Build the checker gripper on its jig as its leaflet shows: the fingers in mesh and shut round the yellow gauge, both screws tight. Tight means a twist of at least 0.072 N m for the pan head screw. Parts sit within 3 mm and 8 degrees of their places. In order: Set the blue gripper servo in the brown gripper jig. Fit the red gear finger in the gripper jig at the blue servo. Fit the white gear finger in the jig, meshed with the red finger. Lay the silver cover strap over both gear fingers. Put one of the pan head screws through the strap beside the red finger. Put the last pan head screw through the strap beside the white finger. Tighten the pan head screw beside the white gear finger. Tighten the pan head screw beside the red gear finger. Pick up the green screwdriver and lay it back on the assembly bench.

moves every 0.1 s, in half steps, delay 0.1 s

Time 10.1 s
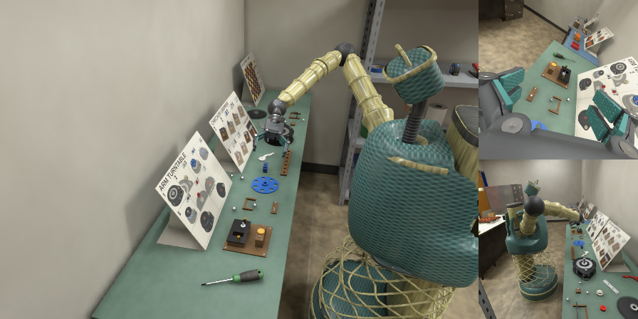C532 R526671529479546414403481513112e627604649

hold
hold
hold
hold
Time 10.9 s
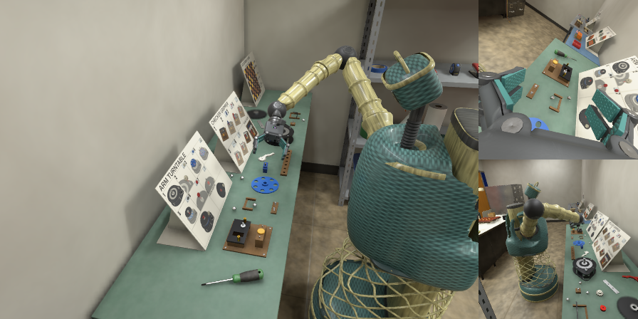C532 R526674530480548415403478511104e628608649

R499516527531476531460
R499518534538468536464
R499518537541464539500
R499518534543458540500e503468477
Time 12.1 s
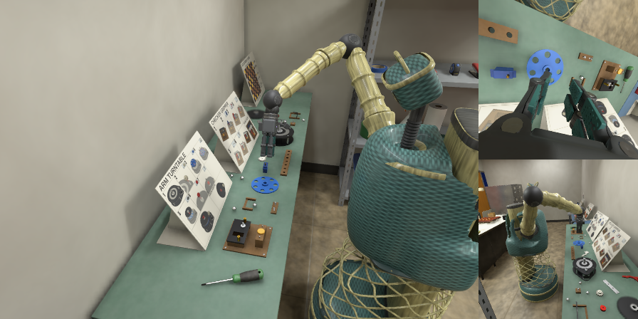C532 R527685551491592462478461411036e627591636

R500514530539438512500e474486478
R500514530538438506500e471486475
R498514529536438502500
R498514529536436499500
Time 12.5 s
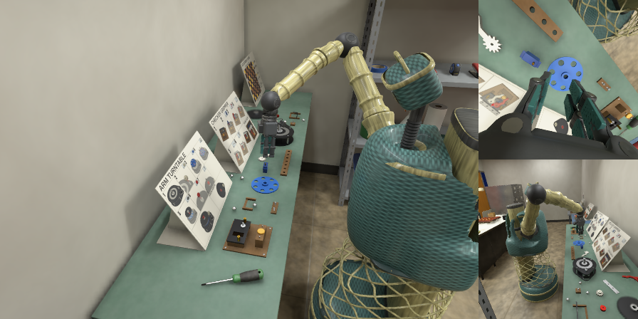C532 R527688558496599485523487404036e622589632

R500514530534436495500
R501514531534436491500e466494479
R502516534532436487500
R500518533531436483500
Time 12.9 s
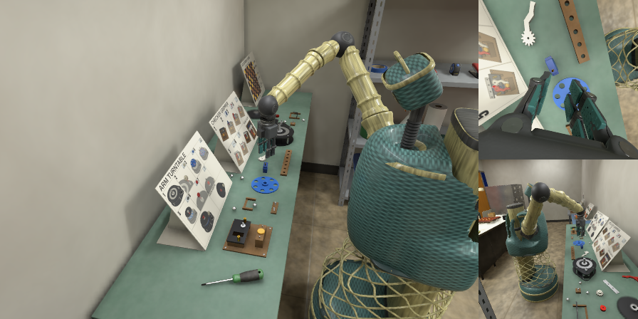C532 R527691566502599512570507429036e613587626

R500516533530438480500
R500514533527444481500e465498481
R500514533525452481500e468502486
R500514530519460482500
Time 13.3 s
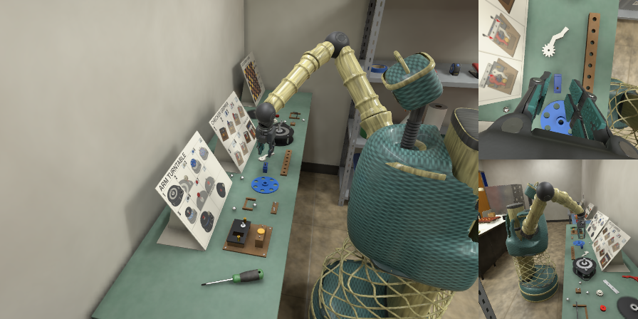C532 R527695573506594533594506465036e606586622

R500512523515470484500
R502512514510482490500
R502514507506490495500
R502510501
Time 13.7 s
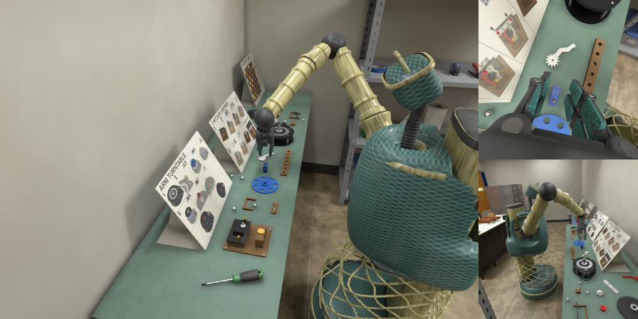C532 R527697577508591541598500481036e603587620

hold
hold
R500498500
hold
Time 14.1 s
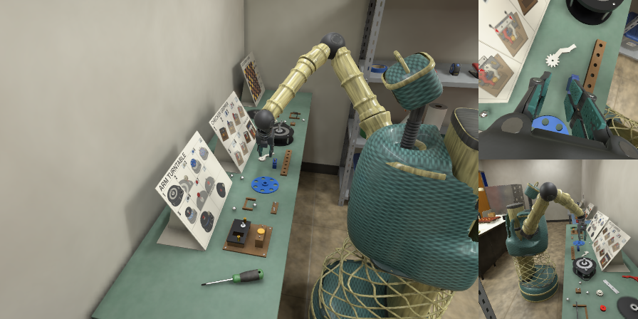C532 R527698577508591542598500481036e603587620

hold
hold
hold
R498500499
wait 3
R516498509
R533498523e535504527
R547498534500498500500e549508538
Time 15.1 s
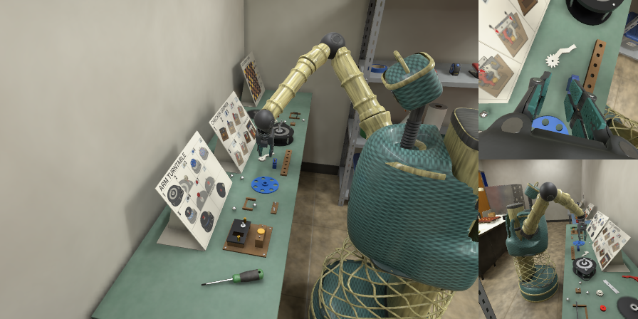C532 R529698578508591542598500481036e606587623

R551500536e555508537
R541500529
R527498518
R512500507
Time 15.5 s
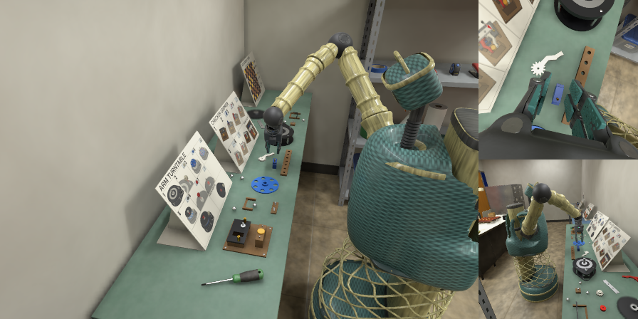C532 R538698585507591541598500482036e616588629

R504500501
hold
hold
hold
R500510503
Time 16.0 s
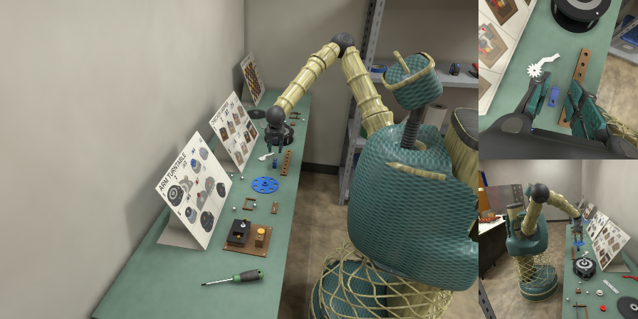C532 R539698585508591542598500482036e616588629

R502520504
R502532504
R502540504499498502500e486518512
R502540504e485520514
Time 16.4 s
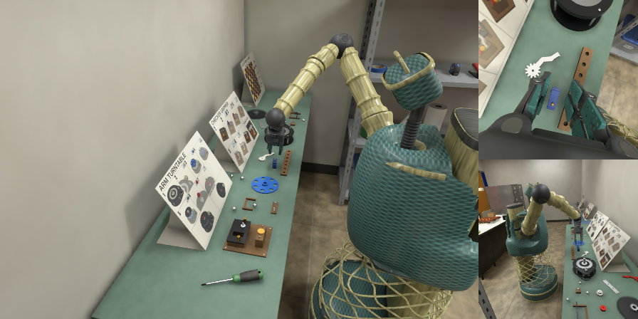C532 R540703586508591542598500482036e614590630

R503536502500500500490
R500526500
R501516498
hold
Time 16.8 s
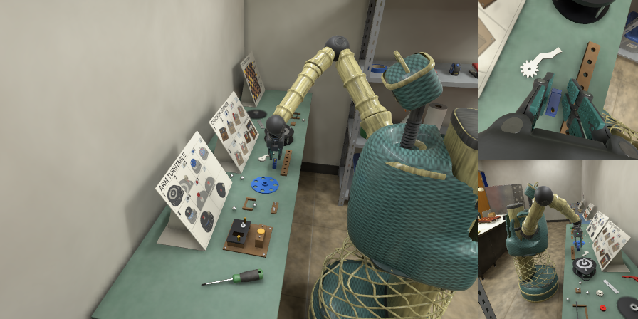C532 R540710587507591542598500482026e611592630

hold
R498498499500500500474
hold
hold
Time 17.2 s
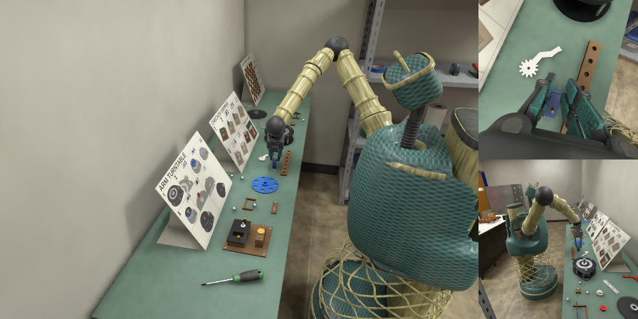C532 R540710587507591542598500482019e611592631

hold
hold
R501500498
hold
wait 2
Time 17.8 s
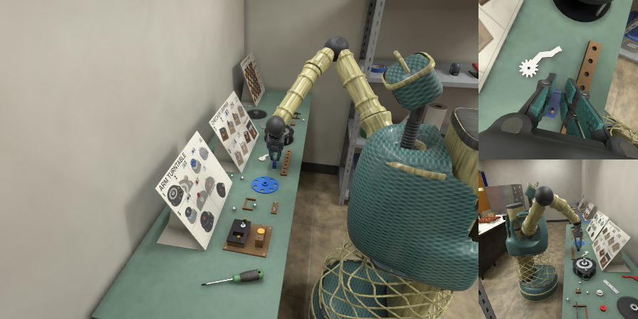C532 R540710587507591542598500482019e611592630

R500482500
R498462499497498500500
R496438489495492504500e544492511
R491424478490484510500e559494518
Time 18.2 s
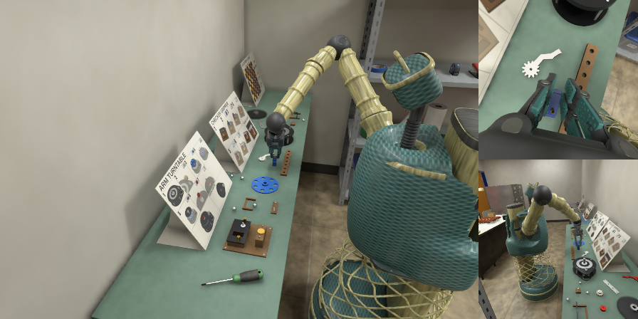C532 R540705587506591540599500484019e613591631

R481424455483476519500e565500524
R472432431475470529500e560510530
R464456415472466537500e542522534
R460476407471464538500e521528531
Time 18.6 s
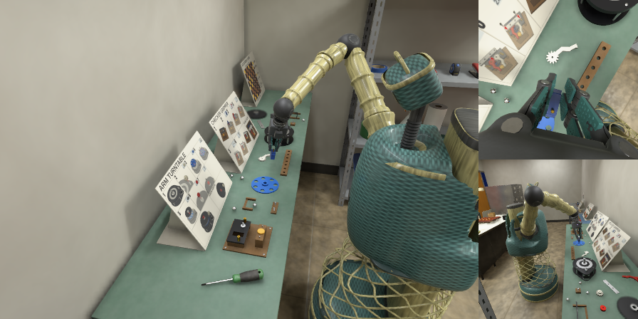C532 R535689575484595527599516502019e626591635

R457492397476462532500e489522517
R457498392483460525500e461512498
R456500386492460514500e433494472
R454500385499460504500e416482451
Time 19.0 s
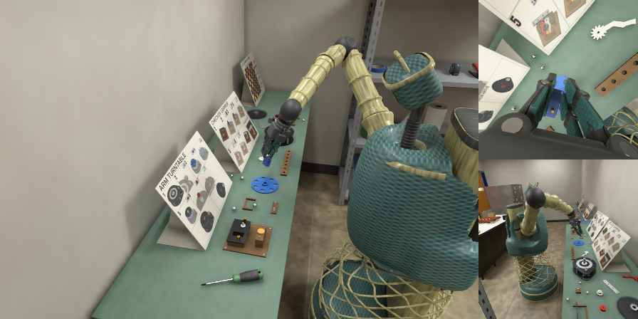C532 R526687554460591506589538524019e624594637

R453502384503460502500e410482439
R456504383505458504500e410486437
R456502386506458505500e411490435
R456500386508460503500e412494433
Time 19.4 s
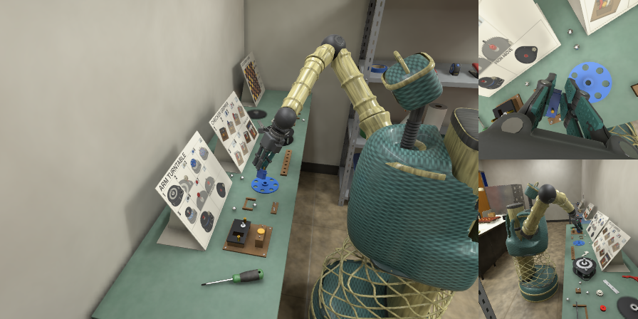C532 R516687529458591497577538551019e605590625

R456502383508460503500e415498430
R456502383506460505500e417502427
R456502383506462505500e420504424
R456502386509464504500e423504416
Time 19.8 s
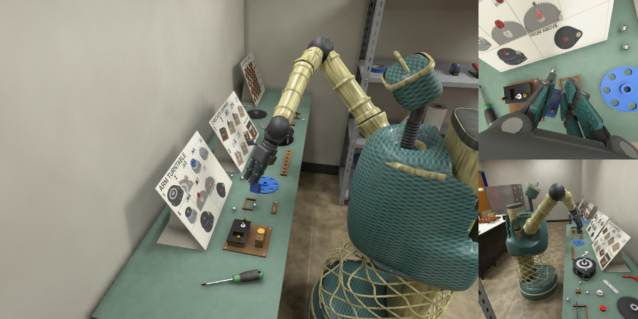C532 R507687505458590490558535573019e587589609

R455502388518466503500e425500398
R455502388526470502500e429494376
R456504386533474503500e433492356
R458506390536478502500e441496347
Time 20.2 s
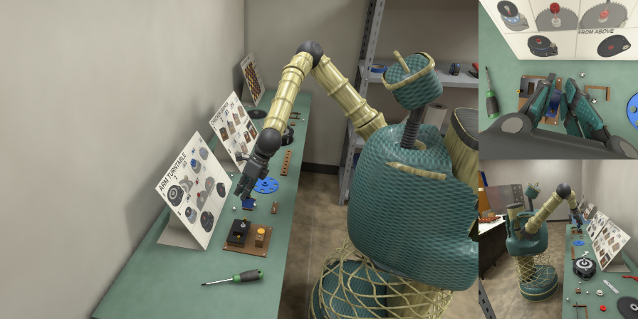C532 R497688481459591495539523589019e571588587

R462512401533482500500e449504358
R467522417526486499500e460514381
R478534446516490499500
R489544472507492500500
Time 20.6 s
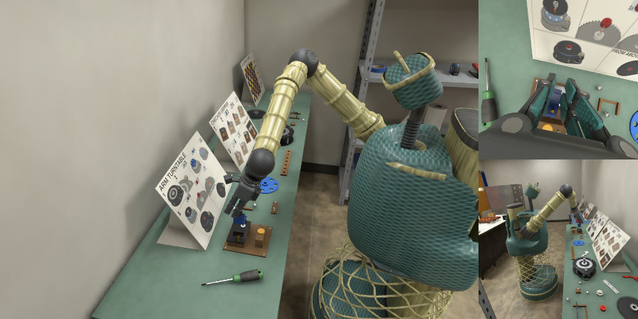C532 R489692460459591510526501596019e558590554

R497538488
R500528497500498500500
hold
R502504501
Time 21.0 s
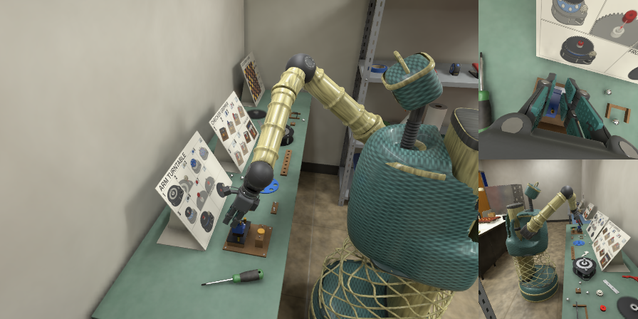C532 R488698459459591510524500597019e556592551

hold
hold
R500498500
hold
hold
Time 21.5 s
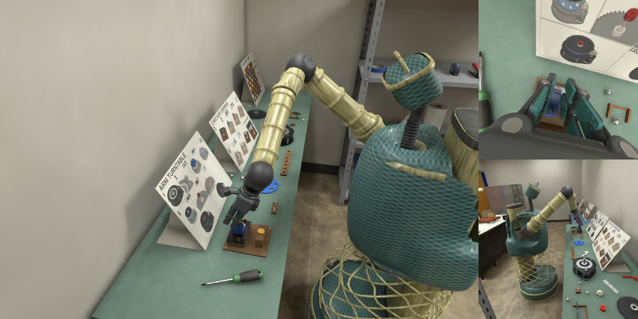C532 R489698459459591510524500597019e556592551

hold
R500502500
R500506503
R500510503
R500510500
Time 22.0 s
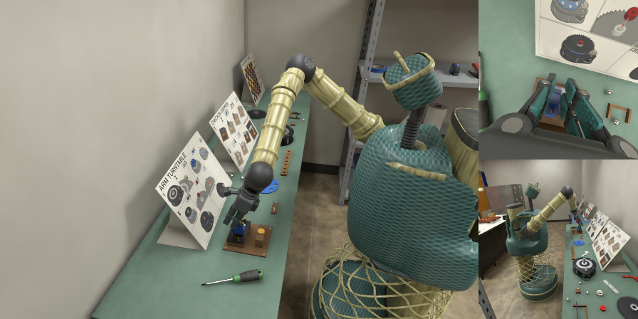C532 R489699459459591510524500597019e556592551

R500510500
R500508500e493508502
R500506500
R500504500
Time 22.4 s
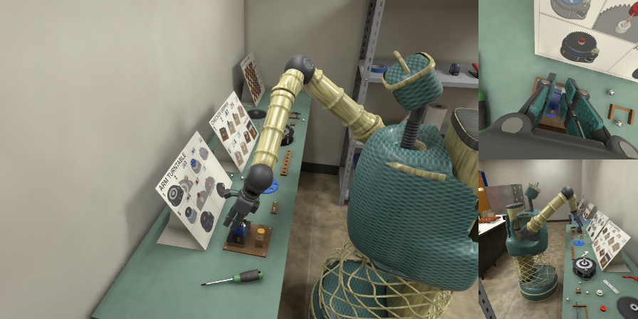C532 R488701459459591510524500597019e555594551

R500504500
R500506500
R500508500
R500510500
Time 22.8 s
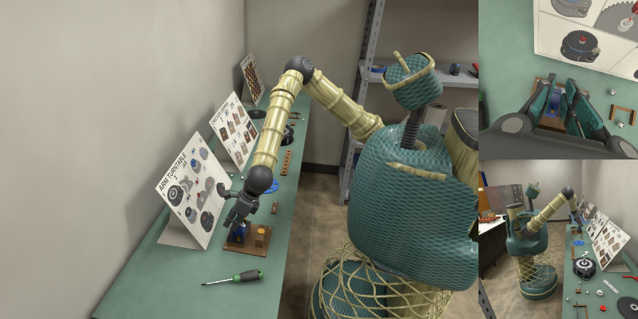C532 R488703459459591510524500597019e554594551

R500510500
R500510500
R501510498
R501510498
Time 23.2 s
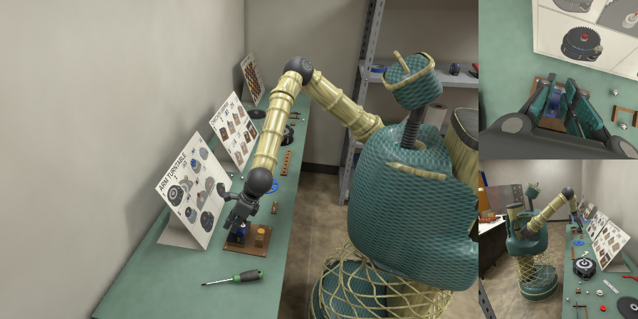C532 R488705459459591510524500597019e554595550

R500510500
R500508500
R500508500
R501508498
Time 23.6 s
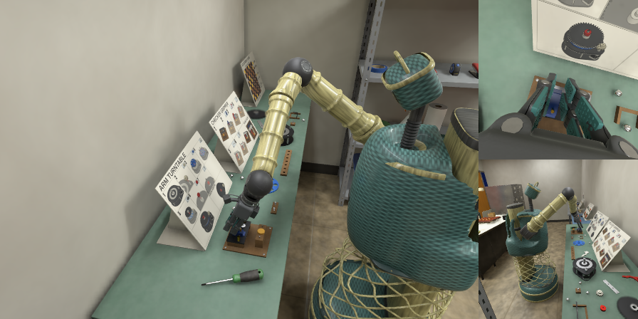C532 R488707459459591510524500597019e553595549

R500506500
R500506500
hold
R500504500
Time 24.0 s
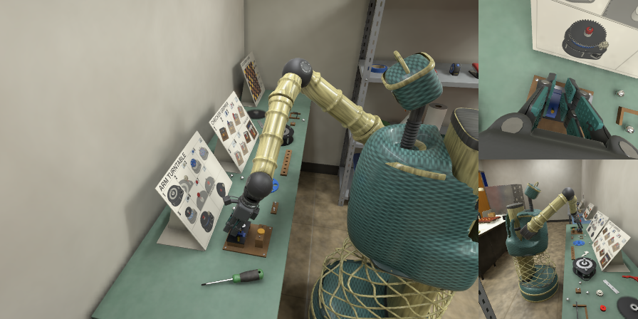C532 R488708459459591510524500597019e553596549

R500504500
hold
hold
R500500500
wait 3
R500500500500500500510
R500500500500500500507
hold
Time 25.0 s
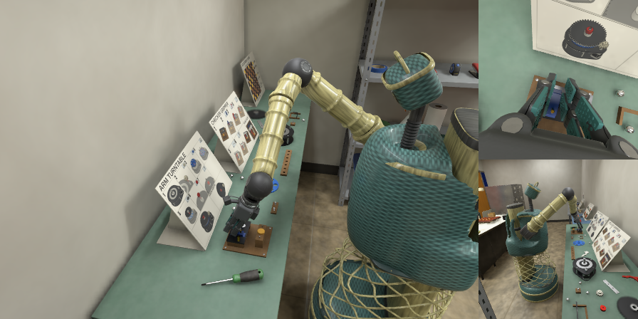C532 R488708459459591510524500597022e553596549

hold
R500494500
R500480500
R500460503497502500500
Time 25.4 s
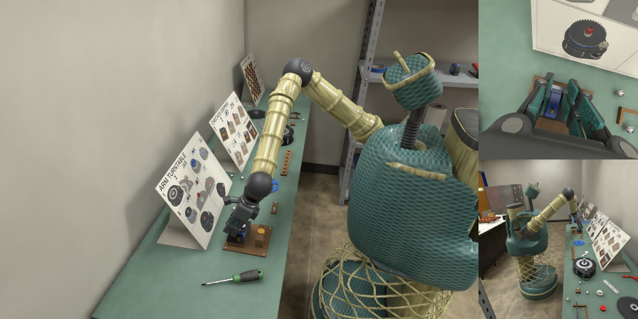C532 R488708459459591510524500597026e554595549

R504436511493508500503e523476533
R507424530486514502500e531472561
R513432565473520502500e543474608
R521452594463522502500e553484646
